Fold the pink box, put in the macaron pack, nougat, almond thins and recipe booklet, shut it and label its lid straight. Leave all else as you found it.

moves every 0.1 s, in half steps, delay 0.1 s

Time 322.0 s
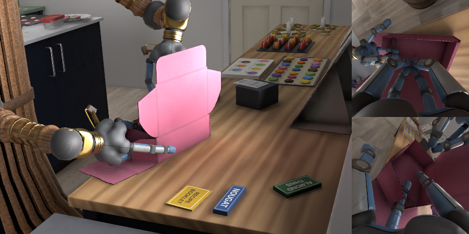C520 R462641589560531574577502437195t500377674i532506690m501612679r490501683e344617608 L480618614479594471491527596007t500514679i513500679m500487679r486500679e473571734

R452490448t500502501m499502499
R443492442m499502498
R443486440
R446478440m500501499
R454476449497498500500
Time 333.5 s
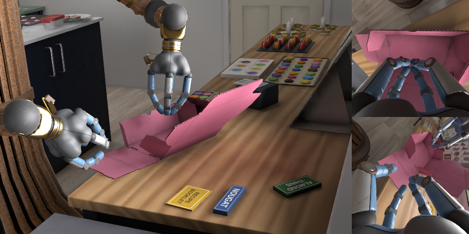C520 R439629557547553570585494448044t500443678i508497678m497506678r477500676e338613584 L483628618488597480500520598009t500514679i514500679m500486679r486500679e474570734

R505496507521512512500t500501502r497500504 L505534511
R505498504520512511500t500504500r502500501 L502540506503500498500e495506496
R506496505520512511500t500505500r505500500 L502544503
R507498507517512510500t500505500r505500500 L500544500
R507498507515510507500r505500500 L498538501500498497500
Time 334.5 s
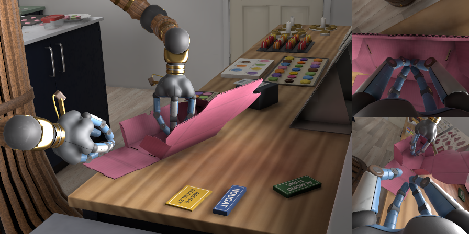C520 R442627559552540575573524436033t500457679i510498681m498509680r484500680e339613585 L486646621491598484500516599009t500514679i514500679m500486679r486500679e470575734

R498498504t500505500r508501498 L497498502
Rt500505500r508501498
Rt500505500 L498502501
Rt500505500 L500506503
Rt500505500 L498510501
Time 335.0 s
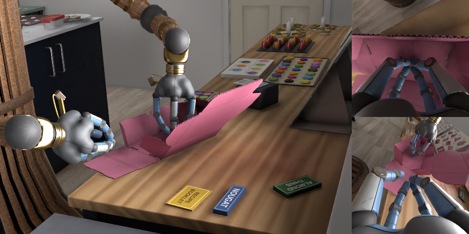C520 R442627559552540575573524436026t500465679i510498681m500510681r489499681e339613586 L486646621491598484500516599009t500514679i514500679m500486679r486500679e470575734

Rt500505500 L498510501
Rt500505500 L498510501
Rt500505500 L498512501t500501500
Rt500505500
Rt500505500 Lt500502501
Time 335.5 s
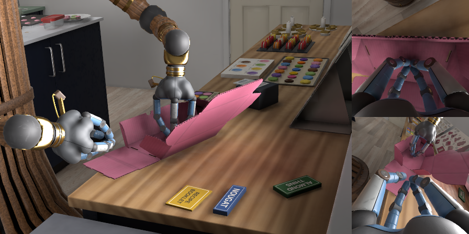C520 R442627559552540575573524436018t500472679i510498681m500510681r489498681e339613585 L486648621491598484500516599007t500512678i514500679m500486679r486500679e469575734

Rt500505500 Lt500503501
Rt500505500 Lt500503502
Rt500505500
Rt500505500 Lt500504502
Rt500505500
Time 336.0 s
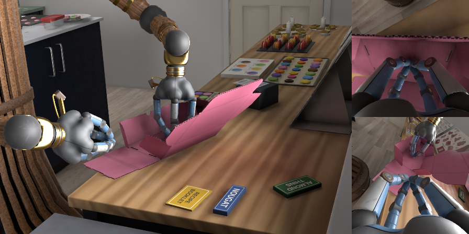C520 R442627559552540575573524436010t500480679i510498681m500510681r489498681e339613585 L486648621491598484500516599007t500512678i514500679m500486679r487500678e470576734

Rt500505500 Lt500505503r498501501
Rt500505500
Ri497502499m500497499r503502499
Rt500514497i502503501m500501501r497502502 Lt500505503
Rt500531488i506504503m499509504r493503504 Lt500506503
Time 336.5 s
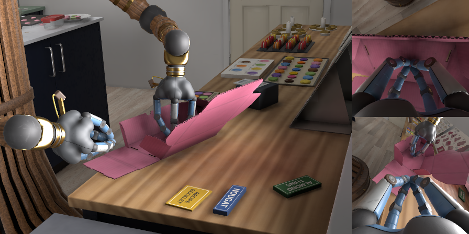C520 R442627559552540575573524436006t500485680i510499681m500511681r489499681e339613585 L486648621491598484500516599007t500512678i514500679m500486679r487500679e470575734

Rt500537484i512504505m499513506r487503506
Rt500535480i515502506m500510504
Rt500520486i515501505m500507502r486501504 Lt500507504r497501501
Rt500510492m500505501
Rt500508493m500502501
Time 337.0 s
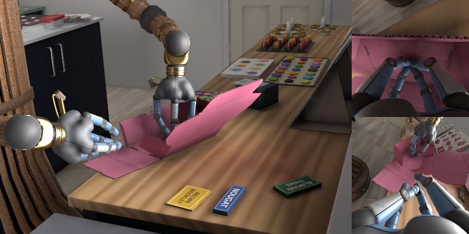C520 R442627559552540575573524436000t500522665i526505688m499529689r475503688e339613585 L486648621491598484500516599007t500512678i514500679m500486679r487500679e470575734

Rt500504497m500499500 Lt500508504
Rt500488508m501508500
Rt500488508m501508500
Rt500489507 Lt500509504
Rt500492503m500510500
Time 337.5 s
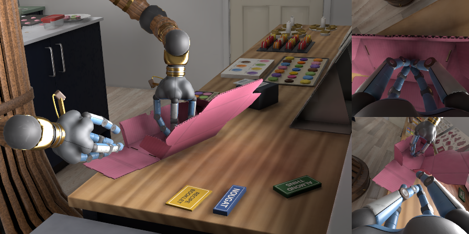C520 R442627559552540575573524436001t500517669i532505689m500537690r468503689e339613585 L486648621491598484500516599007t500512678i514500679m500486679r486500679e470575734

Rt500484508m500510500
Rt500479510m500511500 Lt500509505
Rt500478510m500514501
Rt500478508m500515500 Lt500510505
Rt500477507m500515500 Lr499500501
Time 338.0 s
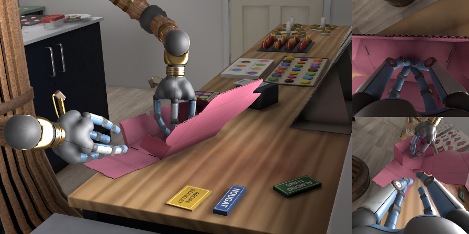C520 R442627559552540575573524436040t500493680i532505689m500553690r468503689e339613585 L486648621491598484500516599008t500513678i514500679m500486679r485500679e470575734

Rt500476506m500514499
Rt500475505m500514499
Rt500474503m500514498 Lr500499501
Rt500474501m500514498 Lt500511505
R501500502t500473500m500513497
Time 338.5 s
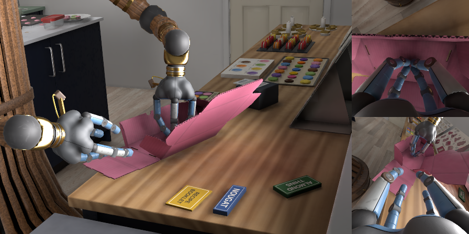C520 R442627559552540575573524436100t500455690i532505689m500574689r468503689e339613585 L486648621491598484500516599008t500513678i514500679m500486679r486501679e470575734

R503502505t500472498m500514497 L497512502
R505506507t500472496m500514496
R507508510t500473494m500514496e497500495
R508510511502500499500t500473492m500514496
R507512510t500471489m500514495 Lt500511505r499499500
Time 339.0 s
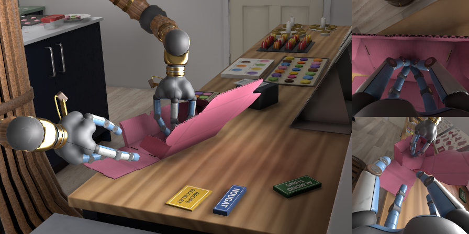C520 R443629560552540575573524436164t500411686i532505689m500595684r468503689e339613585 L486648620492598484500516599008t500513679i514500679m500486679r486500679e470575734

R510512510t500471488m500513495
R511510512502500499500t500472486m500511495
R509510513t500474483m500509496 L497510502r499499500
R508512514t500478483 Lt500512505
R508510514t500485487m500503498 L497512502
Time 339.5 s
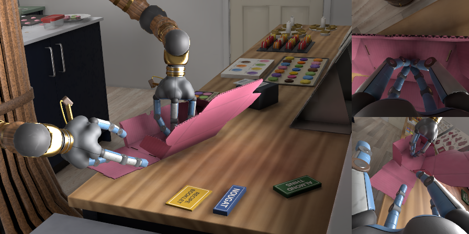C520 R446632563552538576574525437195t500366667i532505689m500613678r468503689e340614586 L486648621491598484500516599008t500513678i514500679m500486679r486500679e470575734

R508510514500500497500t500492493 Lr500501500
R505508511 Lt500512506
R505506507 L497510502r501501500
R503502505
hold
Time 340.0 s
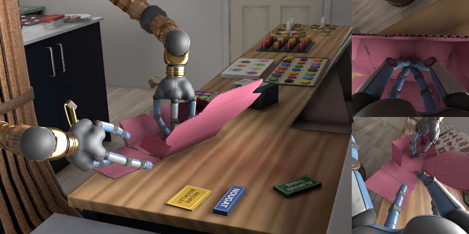C520 R448635566553537576574524437195t500351654i532505689m500616676r468503689e340614588 L486648620491598484500516599009t500514678i514500679m500486679r486500679e470576734

hold
R498500501
Lt500511505
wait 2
R500498503 Lt500510505
R505500507
R506502508502500499500
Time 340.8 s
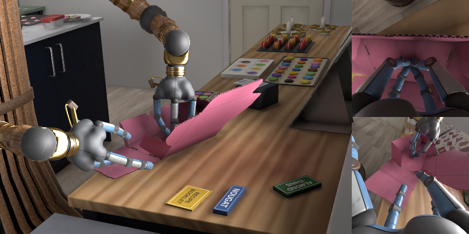C520 R449635566553538576574524437195t500351654i532505689m500616676r468503689e340614588 L486648620491598484500516599008t500513678i514500679m500486679r486500679e470576734

R506502508
R506500508 L497512502
R507500510
R509500509502500499500
R509502509
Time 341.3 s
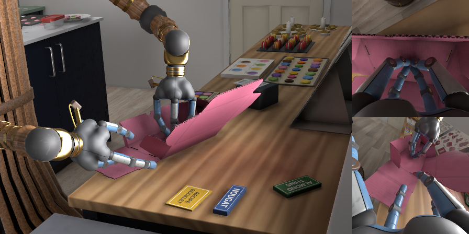C520 R451636568553536577574525437195t500351654i532505689m500616676r468503689e341614589 L486648621491598484500516599008t500513678i514500679m500486679r486500679e470576734

R506500508
R506500508
R506500508
R506500508500500497500
R506500508
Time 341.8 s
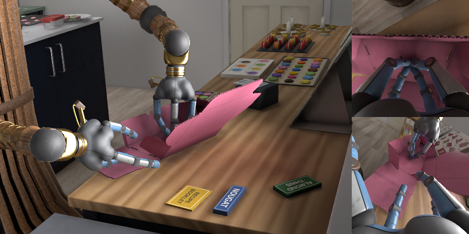C520 R453636570553536577574525438195t500351654i532505689m500616676r468503689e341614589 L486648621491598484500516599008t500513678i514500679m500486679r486500679e470576734

R507500510502500499500 Lr499500500
R507502510 Lt500510505
R507502510
R507502510
R507502510502500499500 Lr501500500
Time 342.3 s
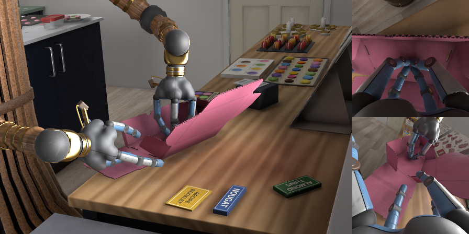C520 R455637572553534577575524438195t500351654i532505689m500616676r468503689e342614590 L486648621491598484500516599008t500513678i514500679m500486679r486500679e470576734

R505500511
R505500511
R506502508
R506500508500500497500
R506500508
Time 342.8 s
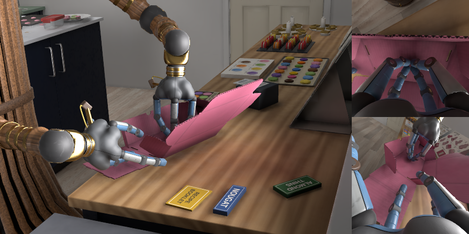C520 R457637575553533578575524438195t500351654i532505689m500616676r468503689e342614590 L486648621491598484500516599008t500513678i514500679m500486679r487500679e470576734

R507502510 Lr499500500
R507500510
R506500508502500499500
R506500508
R507500507
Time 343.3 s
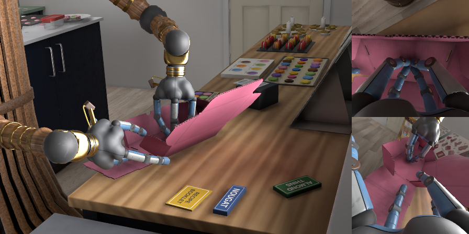C520 R459638577554532578575524439195t500351654i532505689m500616676r468503689e343614591 L486648621491598484500516599008t500513678i514500679m500486679r486500679e470576734

R509500509
R507500510
R505500511502500499500
R505500511
R507500510
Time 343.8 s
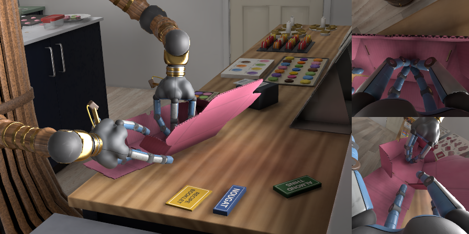C520 R461638579554531578575524439195t500351654i532505689m500616676r468503689e343614591 L486648621491598484500516599008t500513678i514500679m500486679r486500679e470576734

R507500510
R507500510
R507500510
R506500508
R506500508500502497500
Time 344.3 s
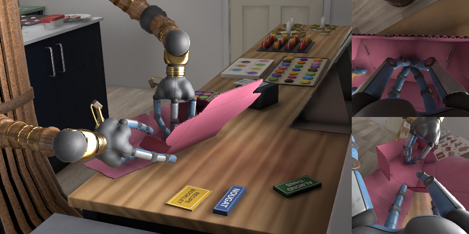C520 R464638582554531578575524439195t500351654i532505689m500616676r468503689e344615591 L486648621491598484500516599008t500513678i514500679m500486679r486500679e470576734

R506500508
R506500508
R504500509
R504500509
R505500511
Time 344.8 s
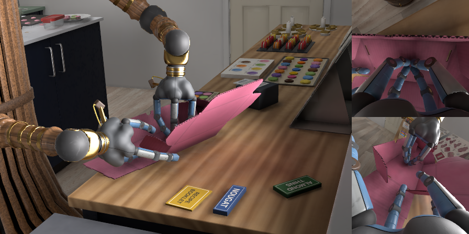C520 R465639584555530578575524438195t500351654i532505689m500616676r468503689e344615592 L486648621491598484500516599008t500513678i514500679m500486679r486500679e470576734

R504500512
R504500512
R504500512502502499500
R502500510500502497500
R501500512498502497500
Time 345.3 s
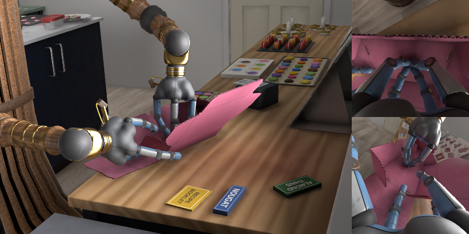C520 R467639587555529578575524438195t500351654i532505689m500616676r468503689e344615594 L486648621491598484500516599008t500513678i514500679m500486679r486500679e470576734

R501498512497502495500 Lt500511506
R499498513
R499500513498502497500
R499500513497502495500
R498500511498502497500 Lt500511505r501500500
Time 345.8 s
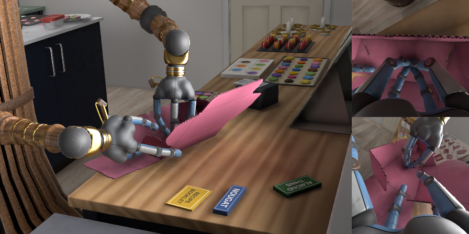C520 R467639590558529576574519436195t500351654i532505689m500616676r468503689e344616600 L486648621491598484500516599008t500513679i514500679m500486679r486500679e470575734

R496500512496502498500 L497510502
R496498512495502496500
R499498513497502495500
R498498511498502497500 L497512502
R496498512497502495500m502499501
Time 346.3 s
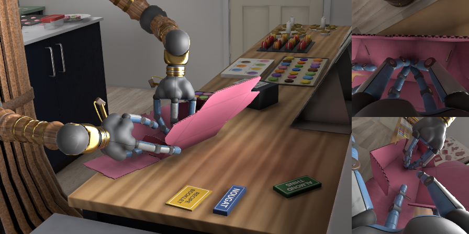C520 R467639593561530574573514434195t500351654i532505689m499617675r468503689e344617607 L486648621491598484500516599008t500513679i514500679m500486679r486500679e470576734

R498498514497500495500m503497502
R499500516497500495500m503496503
R499500516495502496500m504493504 Lt500512505
R498500514494502495500m503492504
R499500516494502495500m501492503
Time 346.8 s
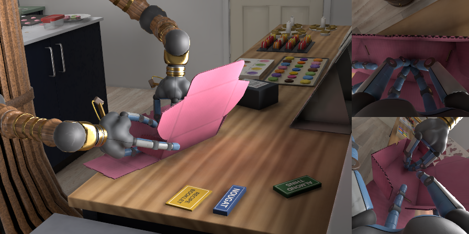C520 R466639596564530571572509431195t500351654i532505689m501616677r468503689e344617615 L486648621491598484500516599008t500513678i514500679m500486679r486500679e470576734

R499500516494502495500m499497500e506498530
R500500517494502495500m497502498
R501500516494502495500m497504496
R499500513495500496500m498505496
Rm501503498
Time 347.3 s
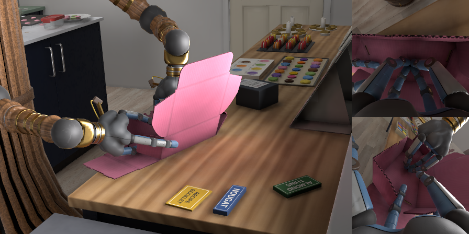C520 R467639599568530567570501428195t500351654i532505689m497617674r468503689e345616625 L486648621491598484500516599008t500513678i514500679m500486679r486500679e470576734

Rm504501501 Lr500501500
Rm507494505
Rm509494505
R501504502m509493505
R503512500m507489505
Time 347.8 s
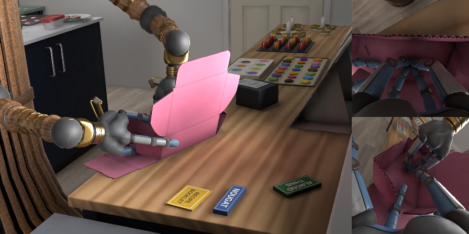C520 R466640599568530567570501428195t500351654i532505689m503619675r468503689e345616626 L486648621491598484500516599008t500513678i514500679m500486679r486500679e470576734

R503516500m501486505 Lr499500500
R501518502m493491503
R501516504m487497500
R501514504m487502498
Rm488508495 Lr501500500
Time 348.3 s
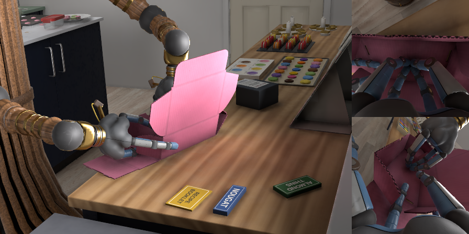C520 R467642598568532566570500428195t500351654i532505689m498611678r477503687e344616624 L486648621492598484501517599008t500513678i514500679m500486679r486500679e470576734

R502512503m495511494
Rm503512495
R501512504
R501514504
hold
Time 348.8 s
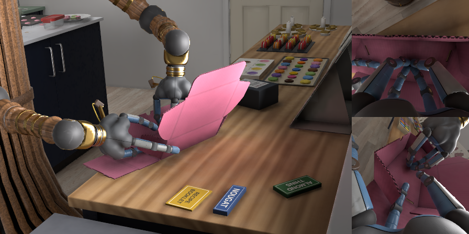C520 R467643598567534566570500428195t500351654i532505689m495626671r480503686e344616624 L486648621492598484501517599008t500513678i514500679m500486679r487500679e470576734

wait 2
R502514503 Lt500512505r499500500
hold
Rm501499501
Rm501498501 L497512502
R501512504m502497502
Lt500512506
Lr500501501
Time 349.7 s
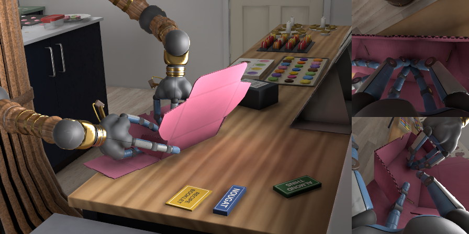C520 R467643598567534566570500428195t500351654i532505689m496626671r482502685e344616624 L486648621492598483501517599008t500513678i514500679m500486679r486500678e469576734

Rt500515513m504484508
Rt500528520m504486506
Rt500532520
Rt500523512m501493503
Rt500518506
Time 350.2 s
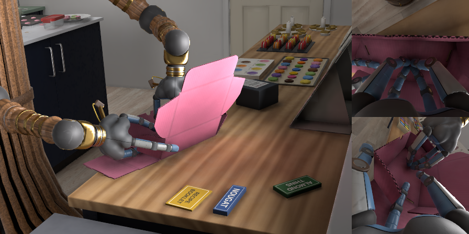C520 R467643598568534565569500428195t500381675i532505689m499615676r482502685e344616624 L486648621492598483501517599008t500513678i514500679m500486679r487500679e470576734

Rt500517503 Lr499500501
Rt500516502
Rt500517501
Lr499500500
Lt500511506r498500500
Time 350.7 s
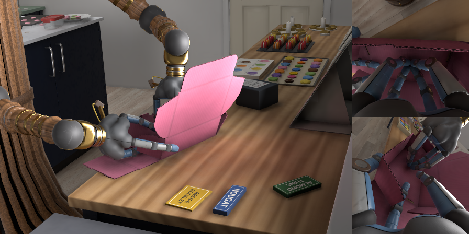C520 R467643598568534565569500428191t500405679i532505689m499616676r482502685e344616625 L486648621492598483501517599008t500513678i514500679m500486679r487500679e469576734

hold
hold
L497512500
Rt500513499m501492502
Rt500518499m501490503 Lt500512506r501500500
Rt500520498
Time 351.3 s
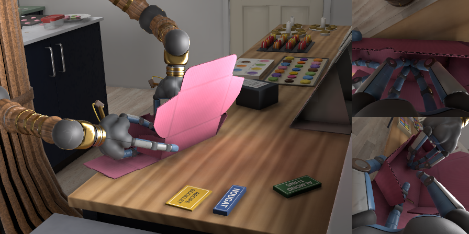C520 R467643598568534565569500428181t500413679i532505689m500613676r482503685e344616625 L486648621491598484501516599007t500512679i514500679m500486679r485500679e470576733

Rt500515499
Rt500512501m500495502
Rt500508503
Rt500505504
Lt500513505
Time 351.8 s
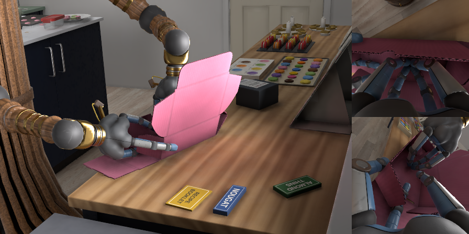C520 R467643598568534565569500428176t500416679i532505689m500611677r482505685e344616625 L486648621492598484501516599007t500512679i514500679m500486679r486500679e470576733

hold
Rt500500497
Rt500499495 Lt500512505
Rt500498494
Rt500497496m500495502
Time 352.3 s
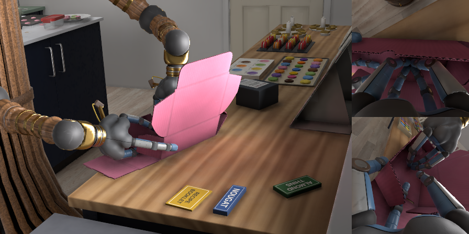C520 R467643598567534566570500428177t500413677i532505689m500610677r482502685e344616624 L486648621491598484501516599008t500513678i514500679m500486679r486500679e470576733

Rt500497500m500494502
Rt500492500m500493501
Rt500481496m500486504
Rt500480495
Rt500487496 Lt500511506
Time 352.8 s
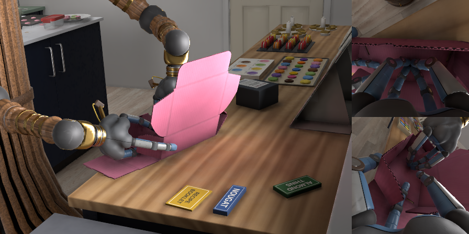C520 R467643598568534565569500428187t500398673i532505689m500604679r482502685e344616624 L486648621491598484501516599008t500513678i514500679m500486679r486500679e470576733

Rt500501500
Rt500508502
Rt500508502
hold
hold
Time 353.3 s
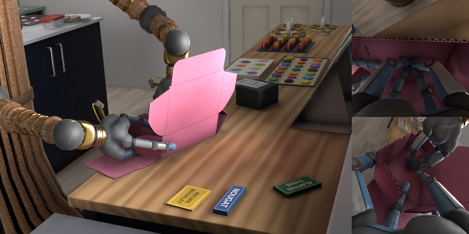C520 R467643598568534565569500428184t500396672i532505689m500600680r482502685e344616624 L486648621491598484501516599008t500513678i514500679m500486679r486500679e470576733

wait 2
Rt500493498m500491501
Rt500490498m500486502
Rt500489498
Rt500498500
Rt500503500 Lt500511505
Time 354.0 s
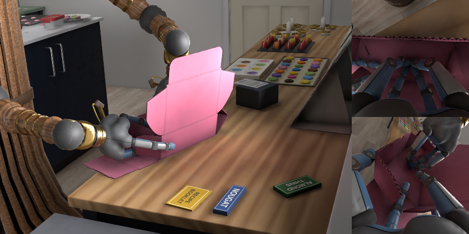C520 R467643598568534565569500428188t500388670i532505689m500595681r482502685e344616624 L486648621491598484501516599008t500513678i514500679m500486679r486500679e470576733

Rt500505501
hold
hold
hold
Rt500526507m500493500
hold
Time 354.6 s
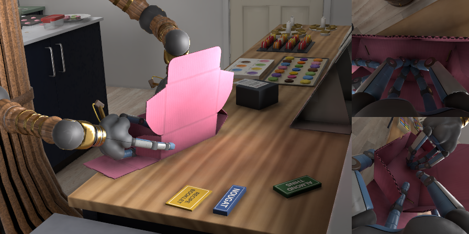C520 R467643598568534565569500428183t500392671i532505689m500594681r482501685e344616624 L486648621491598484501516599008t500513678i514500679m500486679r486500679e470576733

Rt500529505
Rt500530501
Rt500531500
Rt500530499
hold
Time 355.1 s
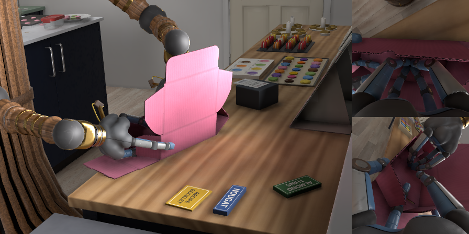C520 R466643599567534566570500429158t500418678i532505689m500596679r482506685e344616624 L486648621492598484501516599008t500513678i514500679m500486679r486500679e470576733

Rt500504501
Rt500507501
Rt500512501
Rt500518501
Rt500523500 Lr500501500
Rt500528499 Lt500515505i502500500m500498499r497501500
Rt500532497 L497502500t500521505i508500500m500492500r491501500
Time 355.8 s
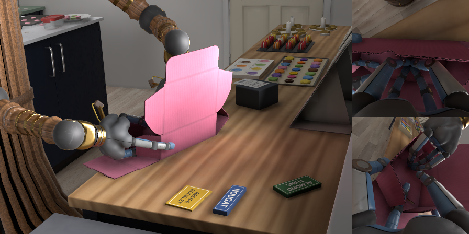C520 R466643599566534567571500429159t500418679i532505689m500596679r482505686e344616623 L486648621492598484501516599008t500513678i514500679m500486679r486500679e470576733

L497490500t500529504i513500500m500487500r483500500
L500476500t500533502i517500500m500483500r481500500
Rt500505500 L502464499t500531498i519500500m500481500r482499500
R503510498t500506499 L498456501t500526496i520500501m500481501r483500501
R500508497t500509499 L493452505t500522495i520500500m500481500r482500500
